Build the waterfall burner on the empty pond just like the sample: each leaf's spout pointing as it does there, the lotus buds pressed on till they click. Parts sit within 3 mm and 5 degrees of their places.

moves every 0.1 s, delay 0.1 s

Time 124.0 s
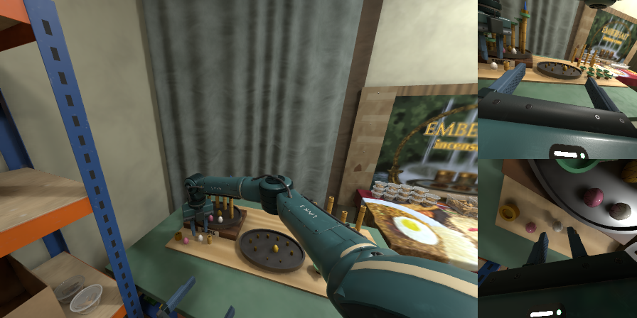C518 R460619380499600500591501542036e523552342 L483603316554493584584499446110e409612209 E462518

hold
hold
R501504500
R501508500
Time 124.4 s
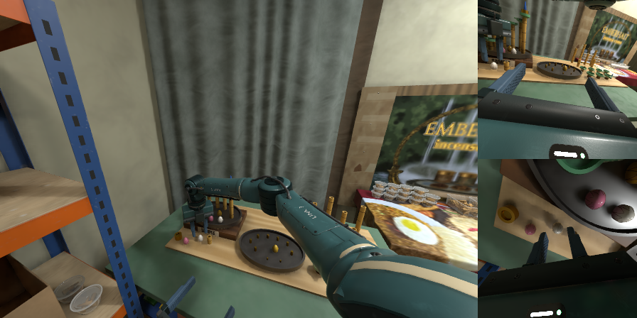C518 R460620380499600500591501542036e523553342 L483603316554493584584499446110e409612209 E462518

R501510500
R500509500
R500509500
R500509500
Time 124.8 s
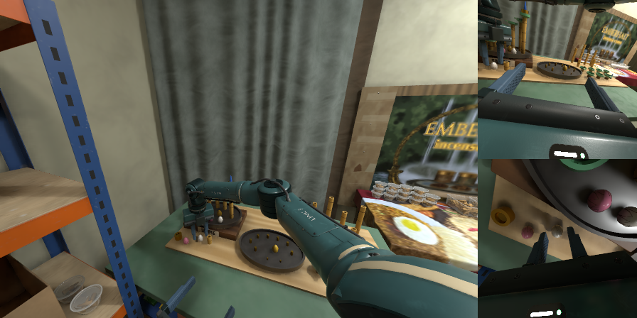C518 R460624380499600500591501542036e523555342 L483603316554493584584499446110e409612209 E462518

R500508500
R500507500
R500505500
hold
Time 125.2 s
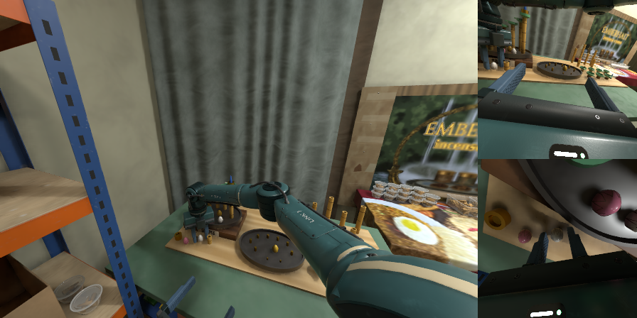C518 R460628380500600500591500542036e522557341 L483603316554493584584499446110e409612209 E462518

hold
R500500499500500500497
hold
R501500500500500500497
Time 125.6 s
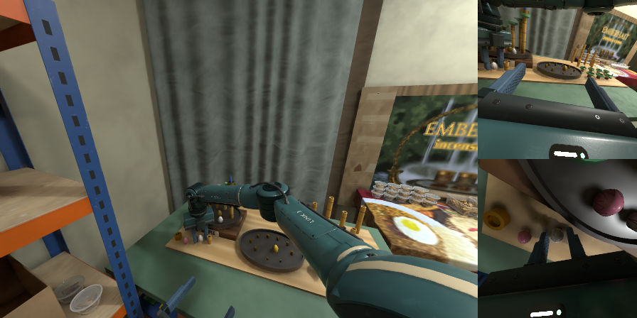C518 R460628380499600500591500542033e522557341 L483603316554493584584499446110e409612209 E462518

hold
R500500500500500500497
hold
R500500500500500500497
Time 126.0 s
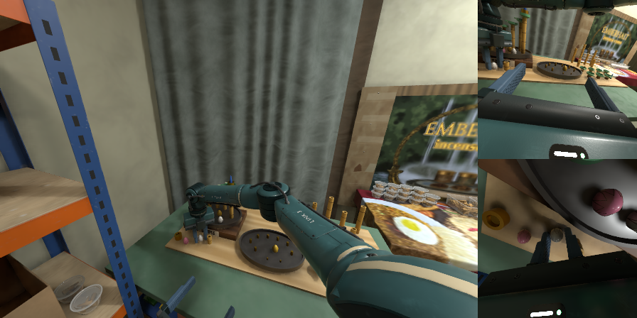C518 R460628380499600500591500542027e523557341 L483603316554493584584499446110e409612209 E462518

hold
R500500500500500500497
hold
R500500500500500500497
